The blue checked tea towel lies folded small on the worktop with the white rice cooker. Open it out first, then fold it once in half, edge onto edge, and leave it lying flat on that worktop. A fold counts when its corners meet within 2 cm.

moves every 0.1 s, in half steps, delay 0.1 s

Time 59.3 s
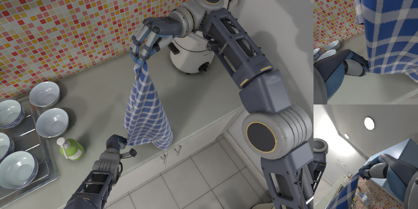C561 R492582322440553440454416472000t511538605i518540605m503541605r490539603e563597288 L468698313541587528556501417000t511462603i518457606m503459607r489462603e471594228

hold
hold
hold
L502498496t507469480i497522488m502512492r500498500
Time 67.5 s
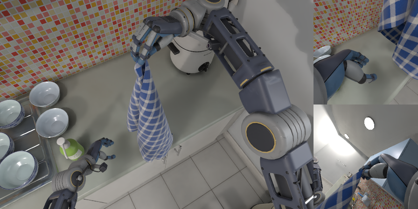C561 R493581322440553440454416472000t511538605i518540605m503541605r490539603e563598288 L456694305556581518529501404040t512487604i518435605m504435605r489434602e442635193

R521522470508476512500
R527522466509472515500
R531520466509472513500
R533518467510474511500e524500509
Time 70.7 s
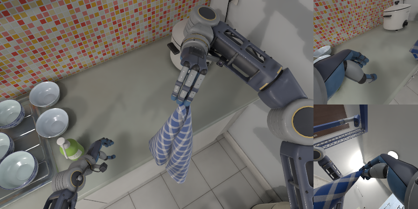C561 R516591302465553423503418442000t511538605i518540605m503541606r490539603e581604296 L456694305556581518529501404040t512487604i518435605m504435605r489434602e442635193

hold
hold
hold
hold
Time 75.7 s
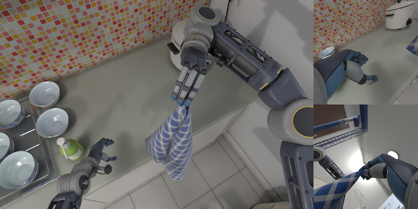C561 R516591302465553423503418442000t511538605i518540605m503541606r490539603e582604296 L456695304550584522533505406050t512492604i518429605m503429605r489428602e443627193

L520508490509488518500e576358601
L514500489511488518500e593380609
R503498497 L512500488512486521500e588420600
R503498497 L513506491512488521500e568458578
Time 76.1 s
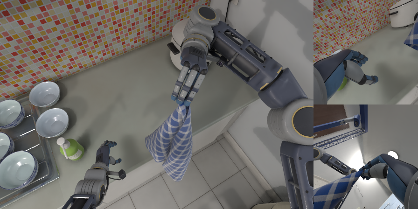C561 R516591302465553423503418442000t511538605i518540605m503541606r490539603e581604296 L460697303534588534540519410052t512493604i518428605m503428605r489428602e458599211

L514510493505502503500e521496532
L514512498497518483500e476526489
L513512500495526478500e455542468
R501498498 L513512500495526478500e459546474
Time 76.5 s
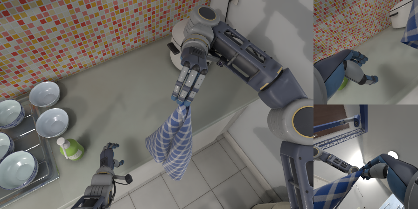C561 R516591302465553423503418442000t511538605i518540605m503541606r490539603e582604296 L463699302533587537539523411052t512493604i518428605m504428605r489428602e464596219

L513512501494524475500
L513512501494524475500
L515514500494526475500
R503498497 L518514499494526475500
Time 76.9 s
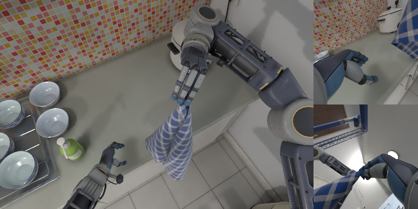C561 R516590302465553423503418442000t511538605i518540605m503541606r490539603e581604296 L466701302551582527526515405052t512493604i518428605m504428605r489428602e458605217

L518514499495526473500
R502498496 L517512501495526473500
L517514501494526475500
L519514502494526475500
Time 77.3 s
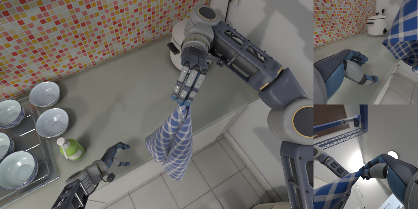C561 R516591302465553423503418442000t511538605i518540605m503541606r490539603e582604296 L470705302572569509507507400052t512493604i518428605m504428605r489428602e459613226

L519514502494526475500
L522514501494526475500
L534514498494526475500
L550514497494524475500
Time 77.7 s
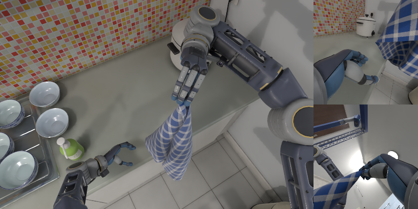C561 R516591302465553423503418442000t511538605i518540605m503541606r490539603e582604296 L475708302583554491488502401052t512493604i518428605m504428605r489428602e460626233

L562514494495522478500
L568512492496520480500
L558508494496516485500
L542506495498510490500
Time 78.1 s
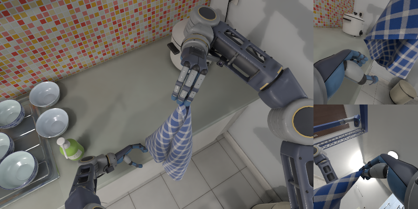C561 R516591302465553423503418442000t511538605i518540605m503541606r490539603e582604296 L487711300588539474471501404052t512493604i518428605m504428605r489428602e463637239

L524502496500504496500
L510498498501502498500
hold
hold
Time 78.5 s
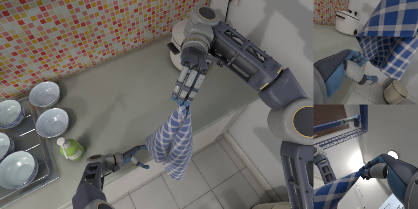C561 R516591302465553423503418442000t511538605i518540605m503541606r490539603e582604296 L493712300589534469466502406052t512493604i518428605m504428605r489428602e465639241

hold
hold
L499498497
L498498499
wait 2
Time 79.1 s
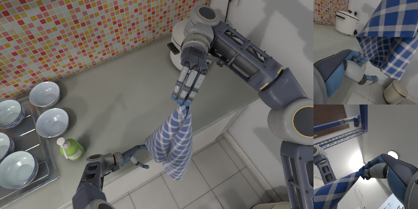C561 R516591302465553423503418442000t511538605i518540605m503541606r490539603e582604296 L493711300589534469466502406052t512493604i518428605m504428605r489428602e465639241

hold
L512498492
L526498488
L534498485
L540498481
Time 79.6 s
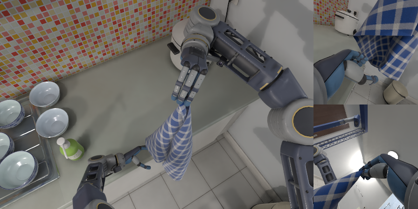C561 R516591302465553423503418442000t511538605i518540605m503541606r490539603e582604296 L495711299589534469466502406052t512493604i518428605m504428605r489428602e465637241

L542498480
L541496484
L534496485
L526498488
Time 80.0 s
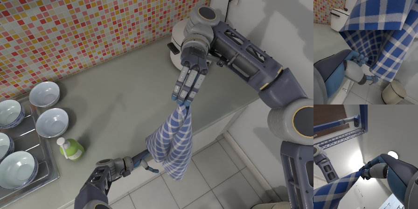C561 R516591302465553423503418442000t511538605i518540605m503541606r490539603e582604296 L503712296589534469466502406052t512493604i518428605m504428605r489428602e465633240

L515498491
L506498496
hold
hold
